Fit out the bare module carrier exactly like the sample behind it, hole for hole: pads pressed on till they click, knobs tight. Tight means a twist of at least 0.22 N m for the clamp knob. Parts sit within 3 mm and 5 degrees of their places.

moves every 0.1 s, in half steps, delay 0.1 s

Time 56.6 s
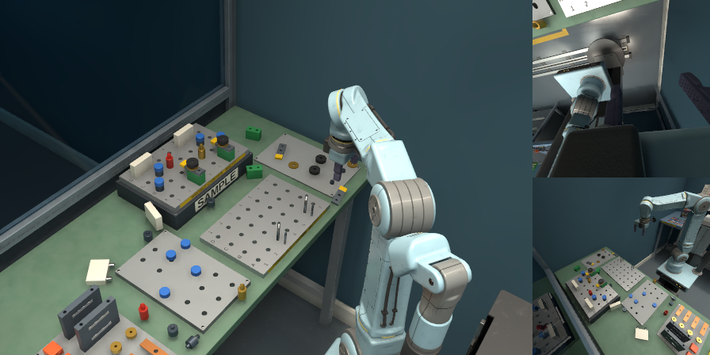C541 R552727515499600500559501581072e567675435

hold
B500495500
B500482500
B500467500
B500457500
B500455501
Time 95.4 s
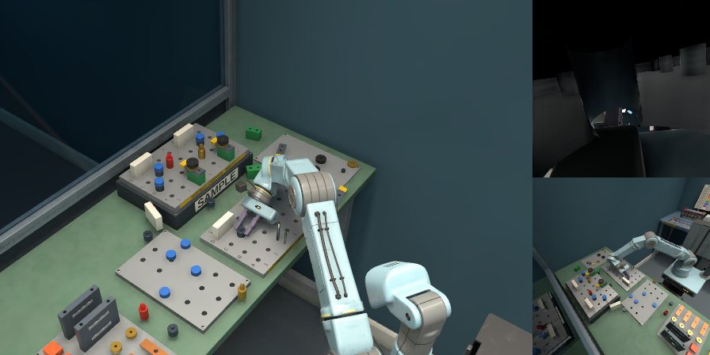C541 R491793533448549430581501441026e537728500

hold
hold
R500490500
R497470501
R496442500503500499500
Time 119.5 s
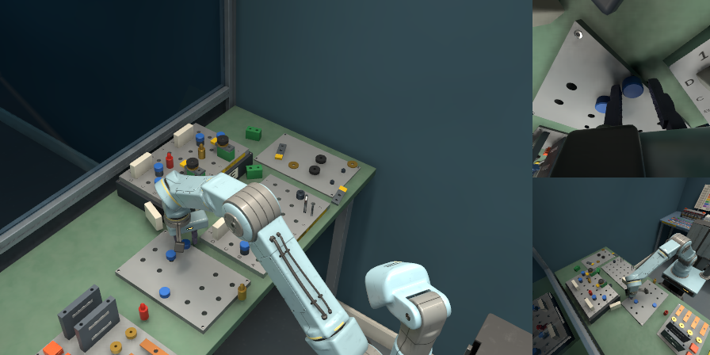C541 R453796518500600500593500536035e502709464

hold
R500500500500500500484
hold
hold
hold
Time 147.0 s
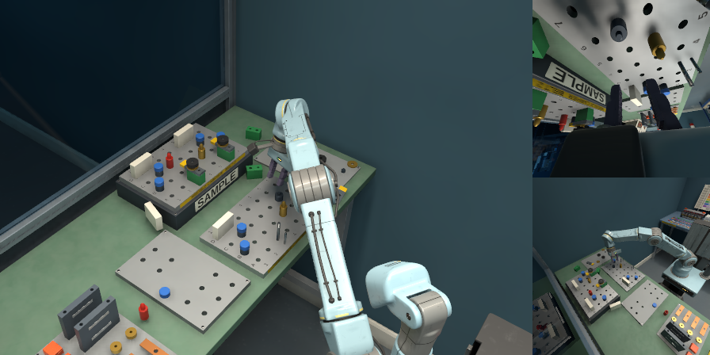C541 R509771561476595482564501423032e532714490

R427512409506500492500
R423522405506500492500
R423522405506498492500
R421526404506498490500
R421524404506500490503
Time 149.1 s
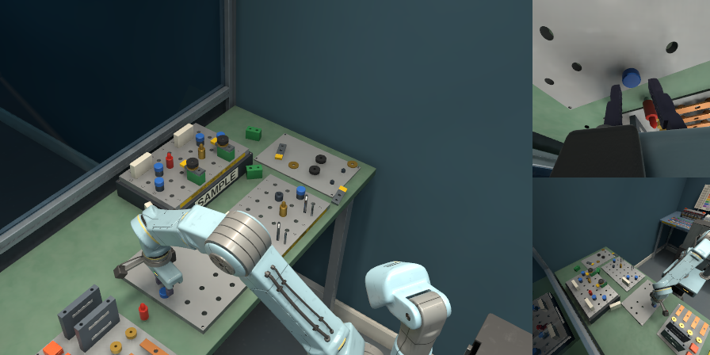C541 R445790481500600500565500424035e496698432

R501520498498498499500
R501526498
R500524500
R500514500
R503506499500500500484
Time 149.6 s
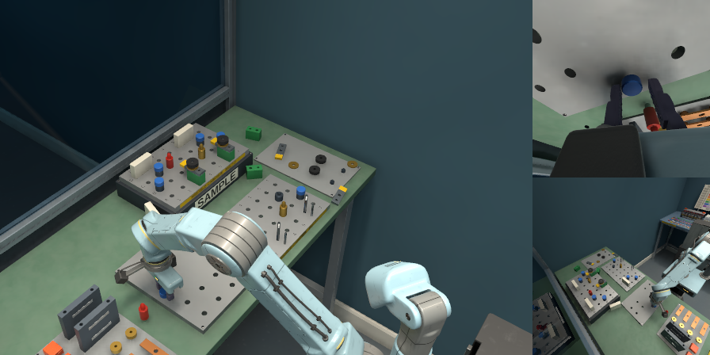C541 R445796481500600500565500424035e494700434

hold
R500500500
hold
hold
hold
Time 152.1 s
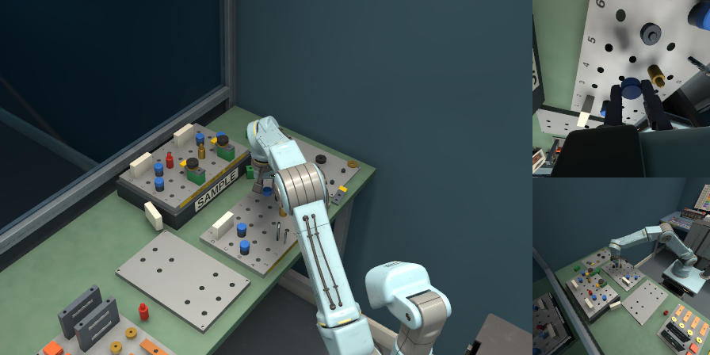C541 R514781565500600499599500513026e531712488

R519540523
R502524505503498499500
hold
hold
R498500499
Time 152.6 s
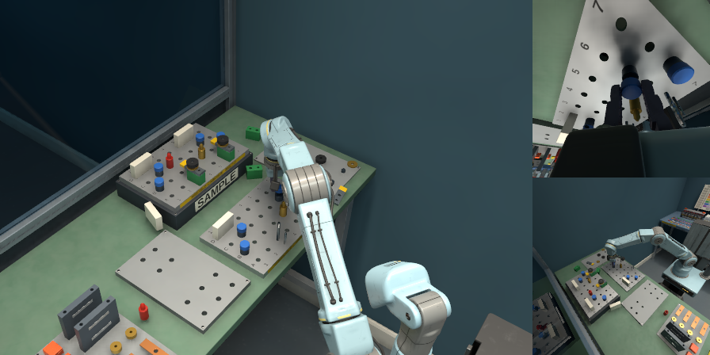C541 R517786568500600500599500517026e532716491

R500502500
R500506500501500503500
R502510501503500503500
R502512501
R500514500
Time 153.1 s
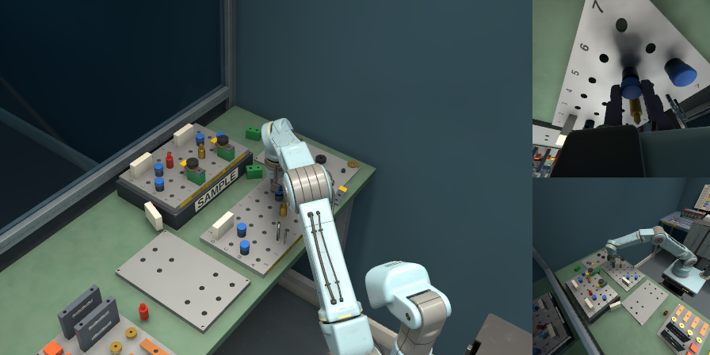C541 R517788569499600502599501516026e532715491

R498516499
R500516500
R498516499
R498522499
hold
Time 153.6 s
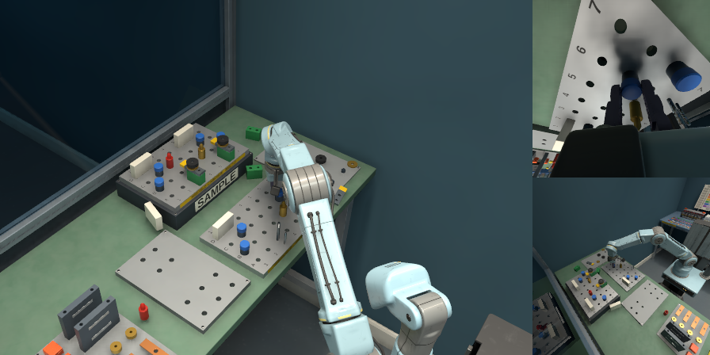C541 R517790569499600502599500516026e532716491

R498518499
R498512499
R498506499
hold
R498504499
hold
hold
R500500500500500500500
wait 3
R500500500500500500510
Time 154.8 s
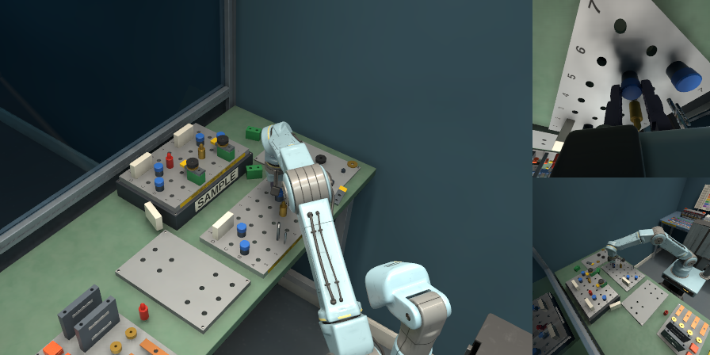C541 R517790568499600502599501517026e532716491

R500500500500500500508
hold
hold
R500498500
R498484499
R493466495
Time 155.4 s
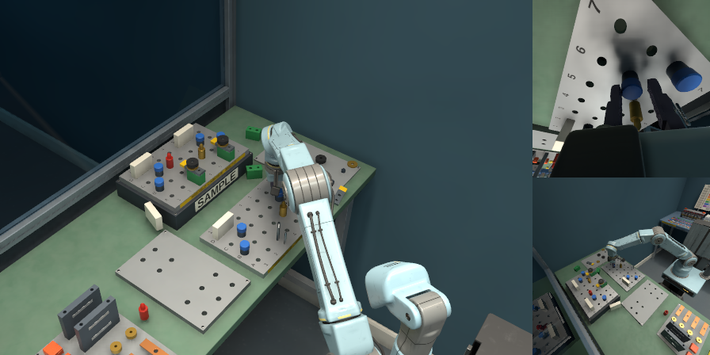C541 R517790568499600502599501516034e532715491

R478444476
R461430453498498499500
R443450429
R430484413
R425500404
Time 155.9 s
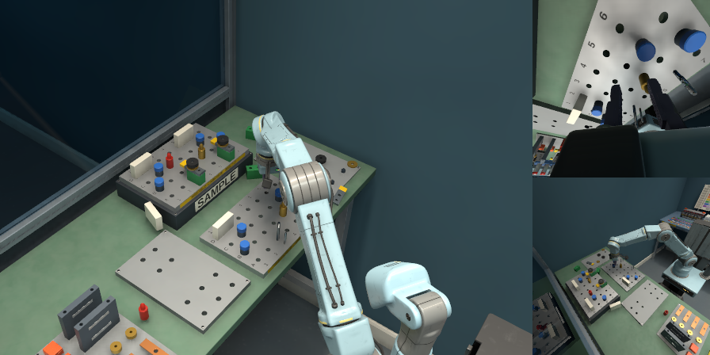C541 R507777556499600501599500517034e528703478

R426502402500498500500
R425504404
R424506406498498499500
R425504404
R425504404499498502497
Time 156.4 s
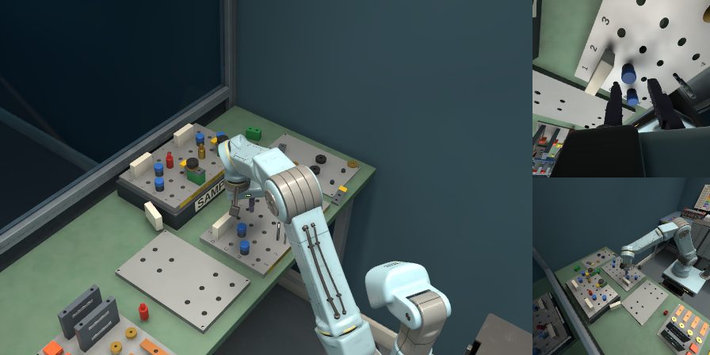C541 R484778526500600501598500518034e520694460

R425504404
R423504403498498499500
R424504406
R424504406500498500500
R424506401
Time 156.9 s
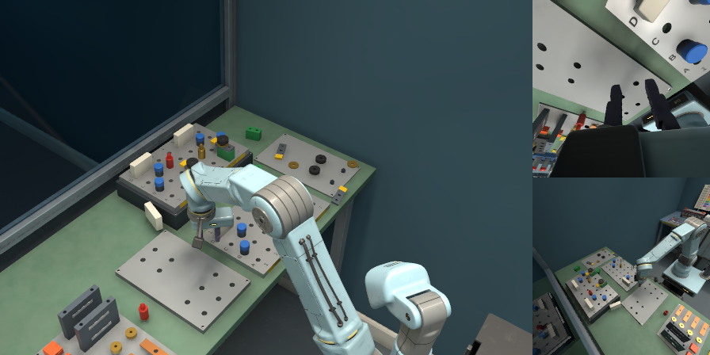C541 R466779502500600500598500520031e514691447

R424506401500498500500
R425506404498498499500
R424504406498498499500
R426504407
R429504410499498502500
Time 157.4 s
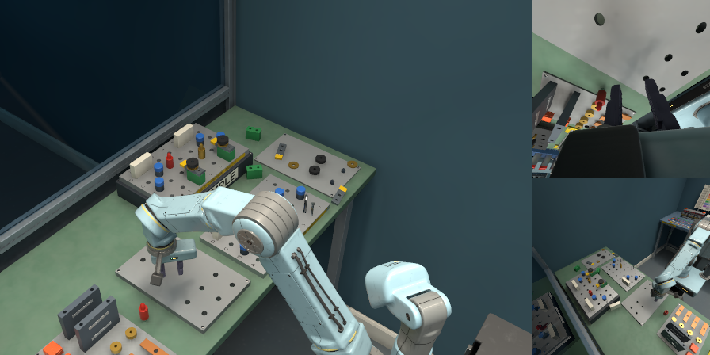C541 R445780475500600500598500521031e505692435

R445504429
R463502454
R481500477
hold
R500500500
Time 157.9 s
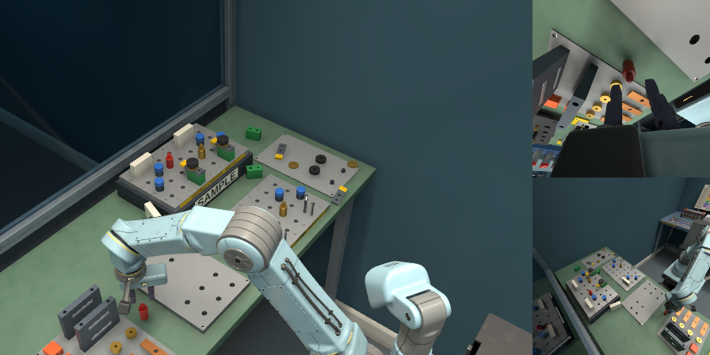C541 R434781461500600500598500522031e501694431

hold
R500502500
R502510501
R503522499501500498500
R501536498
R501548498
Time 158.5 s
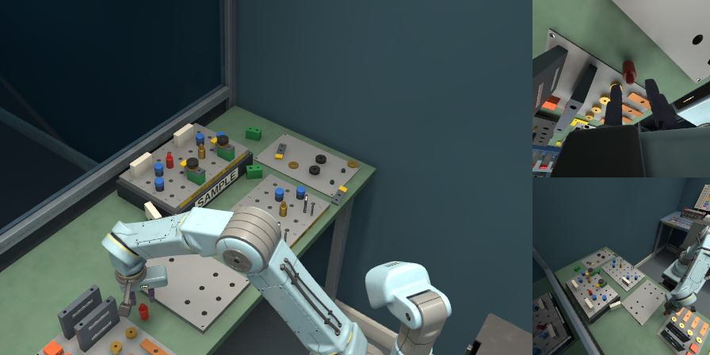C541 R435786461500600500598500522031e499695431

R500544500
R500532500
R502520501
R502508501500500500483
hold
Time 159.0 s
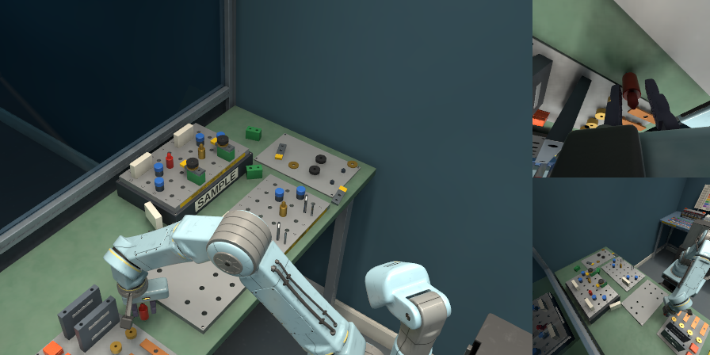C541 R435793461500600500598500522029e496698432

R500500500
hold
hold
hold
R500498500500500500490
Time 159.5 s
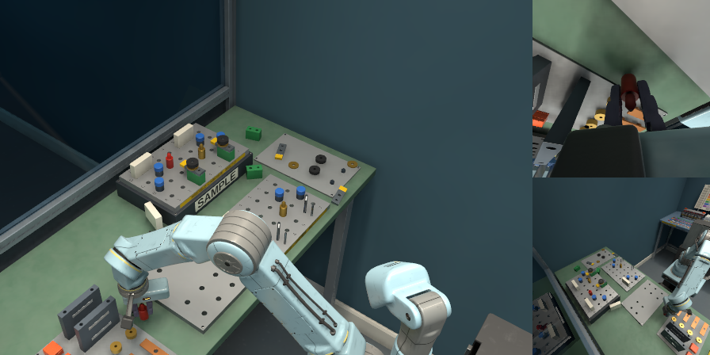C541 R435793461500600500597500522021e496698432

R503484503
R510466513
R532462542500504500500
R557470571500508500500
R571474590500512500500
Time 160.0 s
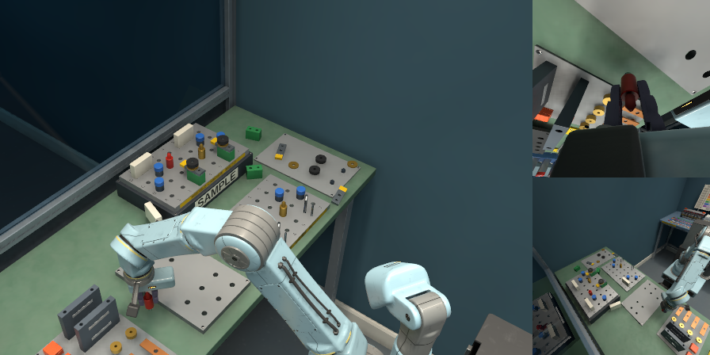C541 R442786470500600500598500519021e503694435

R575476592500512500500
R576476594500510500500
R575478592500510500500
R576476594500512500500
R576476594500512500500
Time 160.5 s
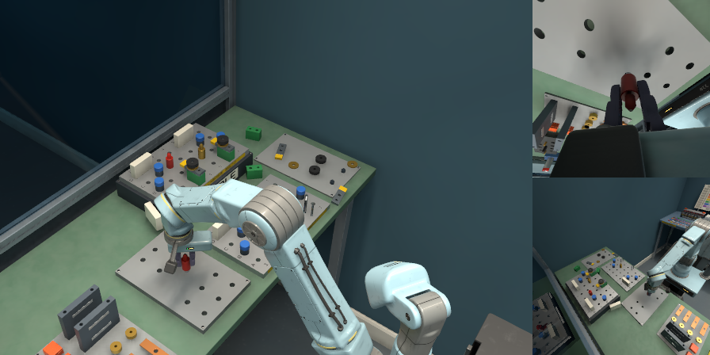C541 R462780496500600500600500509021e513690445

R573478591501510498500
R574478593501510498500
R574478593500512500500
R574478593500512500500
R574482593500512500500
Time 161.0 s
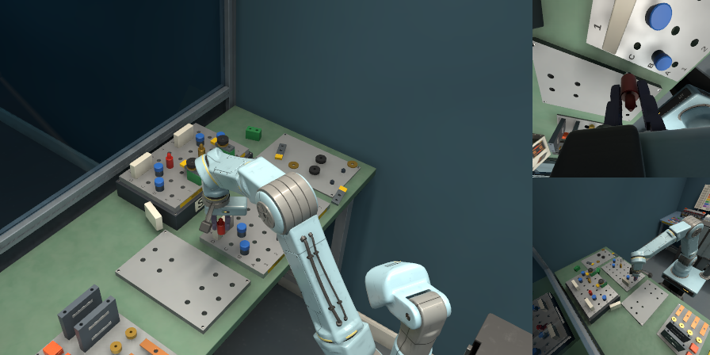C541 R483774522500600500600500498021e520692456

R573492591500510500500
R563526578500508500500
R550562562500508500500
R528568536
R510552513
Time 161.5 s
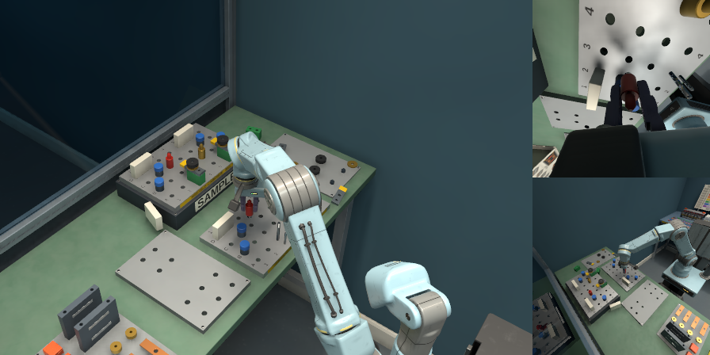C541 R498783541500600499600500491021e522700470

R500528500
hold
hold
hold
hold
R501506498502500501500
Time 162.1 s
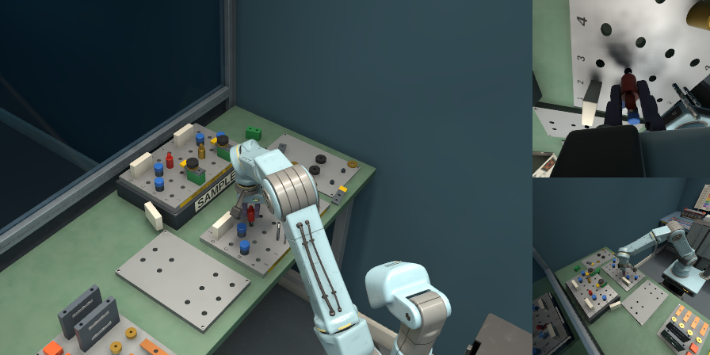C541 R498787541500600500600500491021e521701471

R501512498
R501516498501500503500
R500518500
R502518501
R500518500
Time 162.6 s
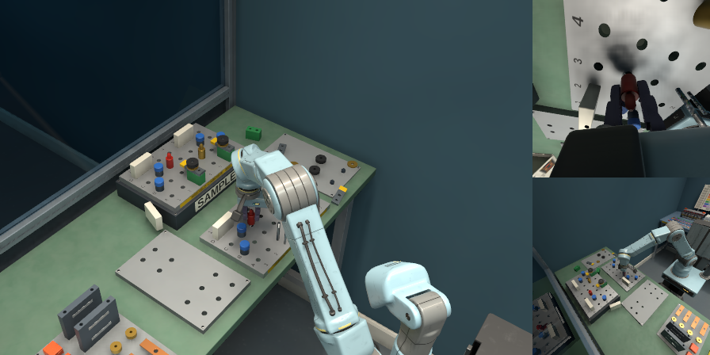C541 R498791541498600501600502491021e521702472

R500512500
hold
hold
R500502500500500500510
R500502500500500500508
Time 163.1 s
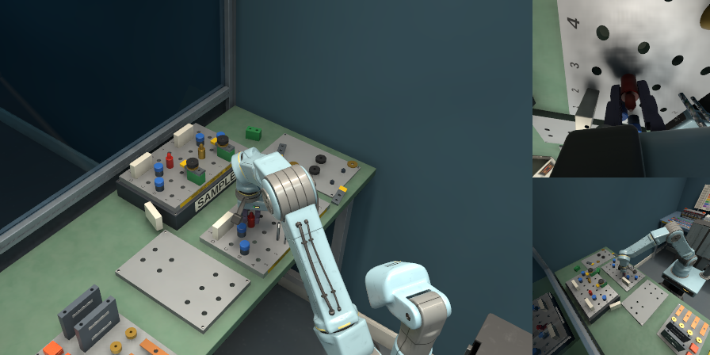C541 R498792541498600501600502491021e521702473

hold
hold
R500488500
R498468499
R494436500500504500500
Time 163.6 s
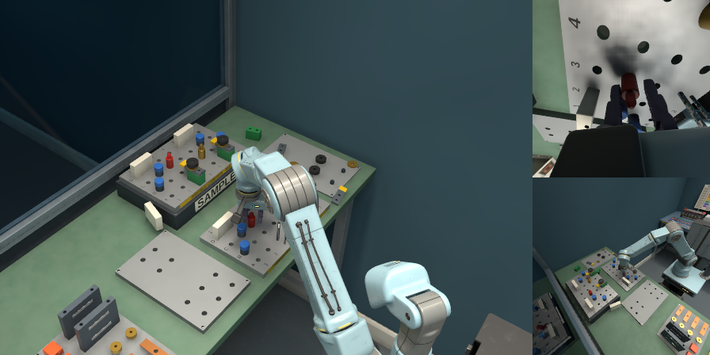C541 R497788541498600501599502490029e521701472

R488402502500512500500
R469400502500534500500
R439422501501568498500
R418456500501590498500
R416488500500596500500
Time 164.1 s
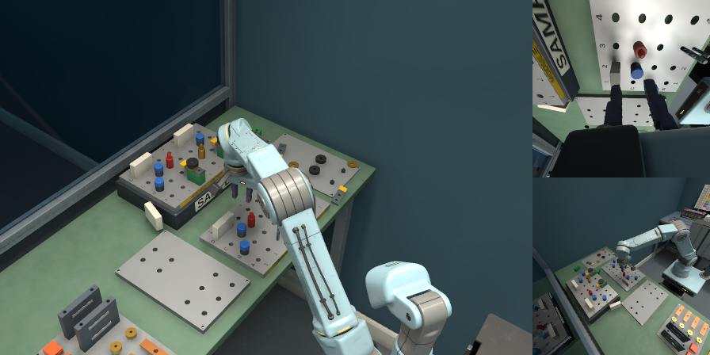C541 R486768541500600502585501447029e515700466

R416506500500600500500
R411514500500600500500
R409514499502602501500
R411514500502604501500
R415514501501598503500
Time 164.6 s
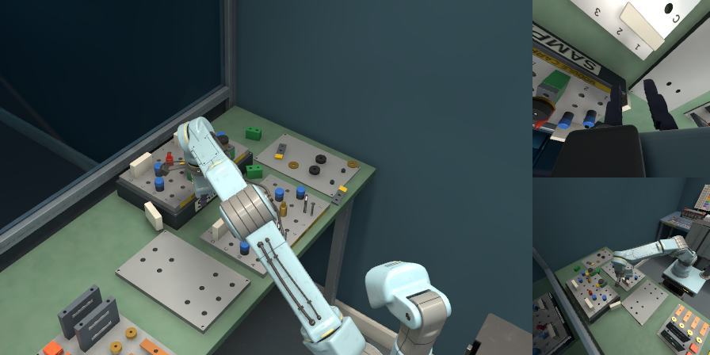C541 R461770540501600501504500400029e497716467

R415516501501596503500
R418518500501594503500
R429520499502582501500
R442522500502572501500
R454532502501556503500
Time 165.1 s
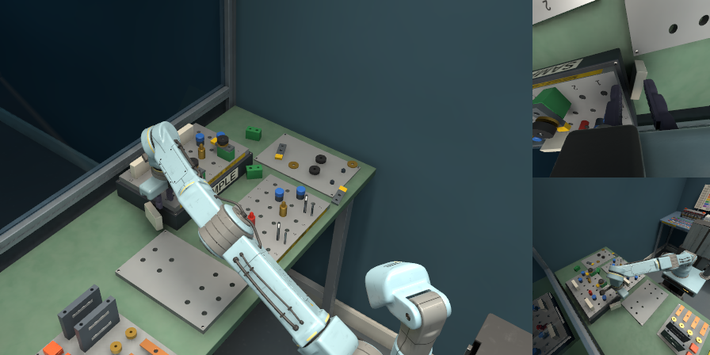C541 R439776539501600500425501433029e487736474

R468542504501536503500
R485536505502516501500
R495518502
hold
R502498501499500502500
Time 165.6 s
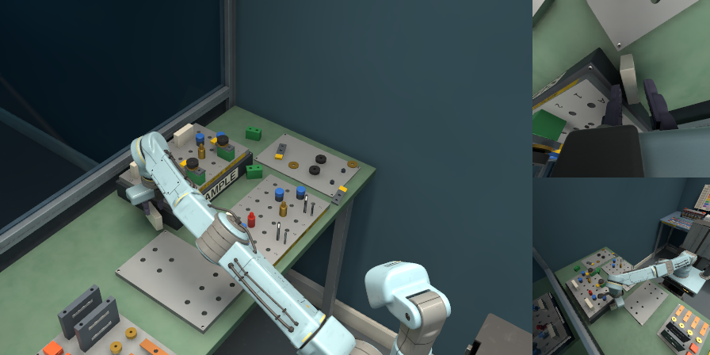C541 R436782540500600500418501442029e486742476

R500500500
hold
R499506497
R500518496500502500500
R500528496
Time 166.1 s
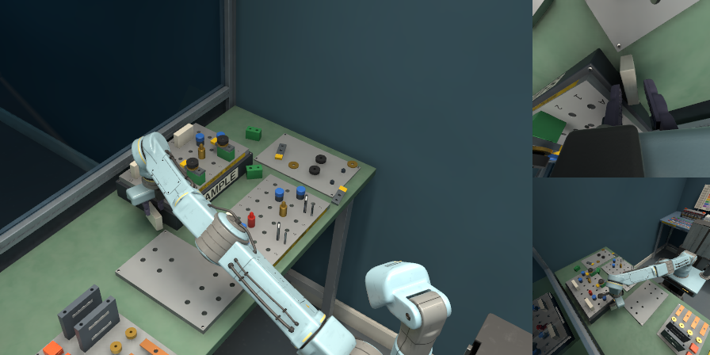C541 R436785539500600500418500443029e485741475

R501534498
R500528500
R498514499
R498504499500500500483
hold
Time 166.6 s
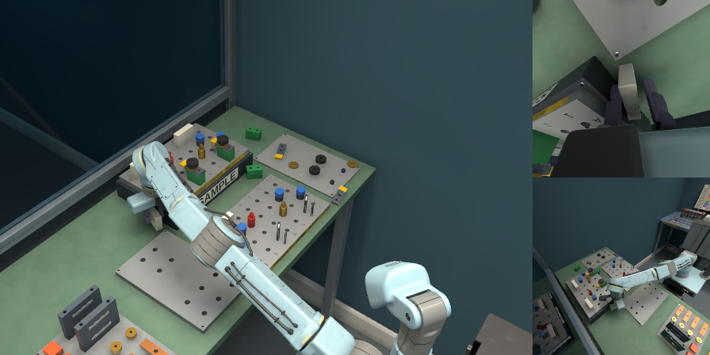C541 R436789539500600500418500443022e483742473

hold
hold
hold
hold
R500488500500500500490
R500470500
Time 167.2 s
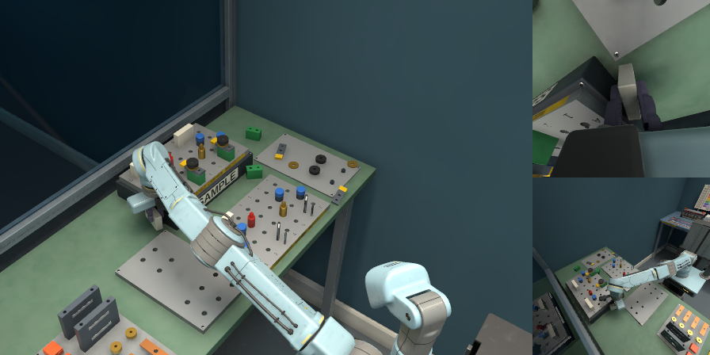C541 R436789539500600500418500443019e483742473

R507440494
R515406485
R528384479500494500500
R543384485500484500500
R559410509498466499500
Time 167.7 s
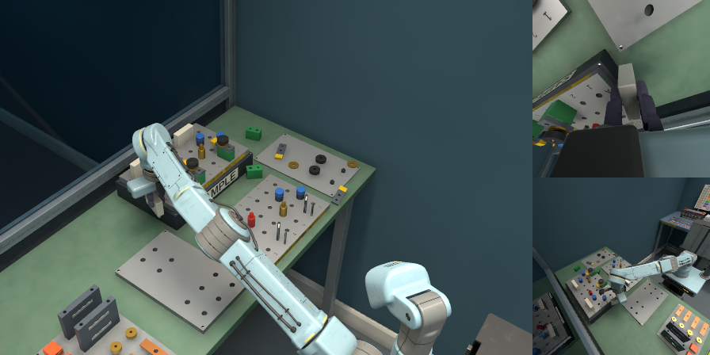C541 R441767536500600500420500440019e489729471

R576454542499442497500
R585494566499426497500
R587518573498420499500
R589530574498420499500
R596534570498418499500
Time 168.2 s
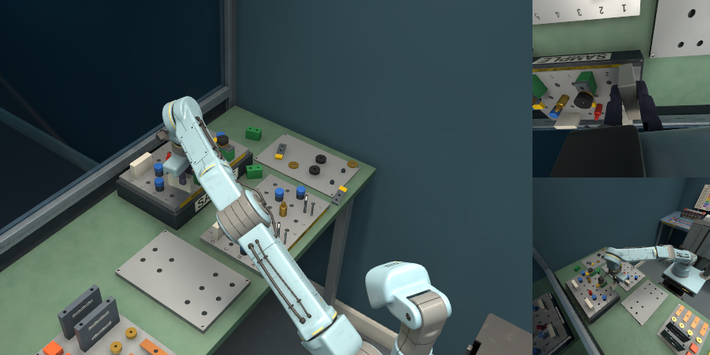C541 R464762552500600500476500403019e501727482

R601530559500420500500
R602530551500422500500
R605530550498420499500
R606532553498420499500
R602536551498422499500
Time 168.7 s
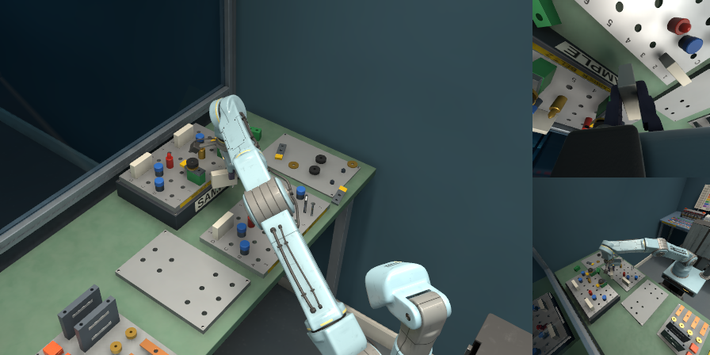C541 R493770568500600500551500414019e517724490

R594544545500428500500
R570548534500446500500
R538546518500470500500
R508534506500490500500
R502514501
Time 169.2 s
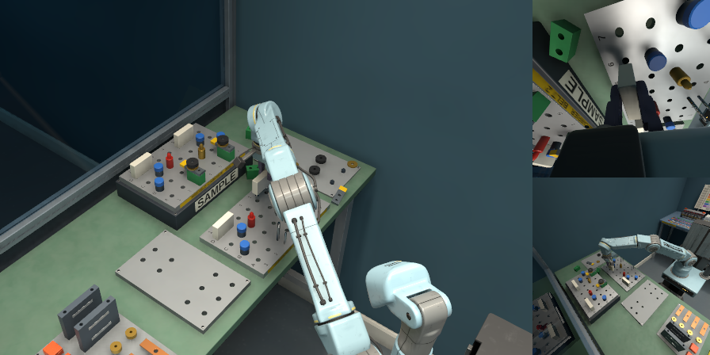C541 R508782576500600500581500442019e525727496

hold
hold
hold
R498504499
R499512497499500502500
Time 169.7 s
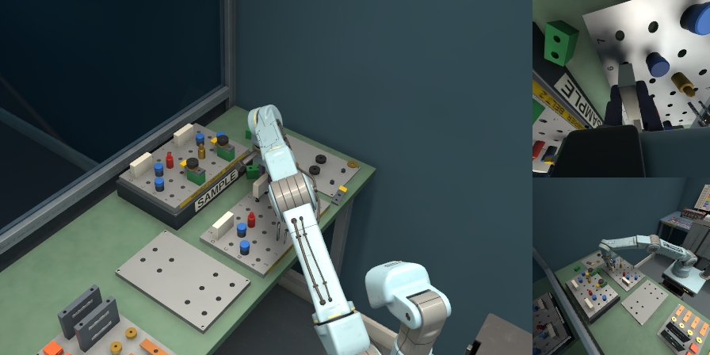C541 R508783576500600500581500441019e525727496

R499516497
R500516500
R498520499
R500520500
R500510500
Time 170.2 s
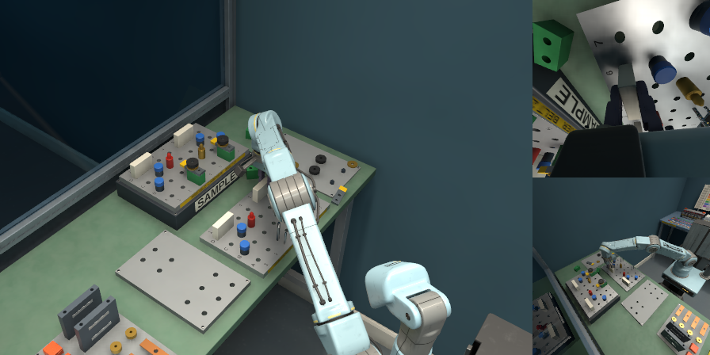C541 R508788576499600500581501441019e525728496

hold
hold
R500502500500500500510
R500502500500500500508
hold
hold
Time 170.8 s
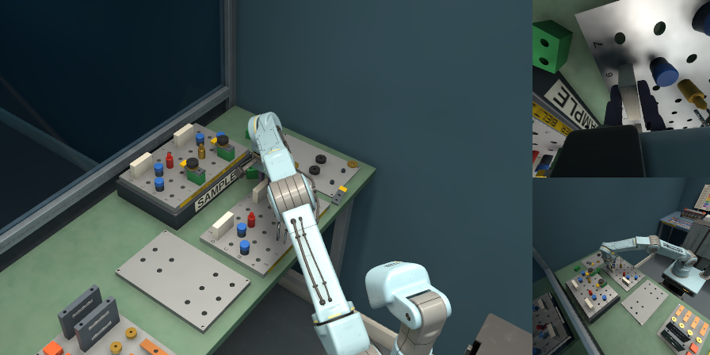C541 R508789576499600500581501441027e525728497

R500490500
R497472501
R497442501500496500500
R494412498500488500500
R486408492500464500500
